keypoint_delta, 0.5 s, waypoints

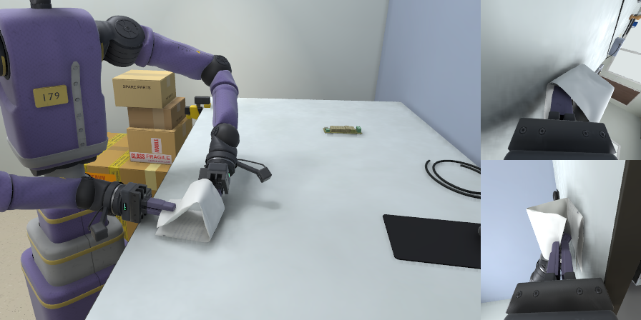R -137 396 665, 98 9 -20, -9 100 2, 2. L -50 411 688, -10 60 -80, -8 -80 -59, 0. Camera 1176, 0 40 92, 100 -1 0

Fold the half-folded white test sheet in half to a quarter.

R502500500499508500499499500 L500501499500496498501503503
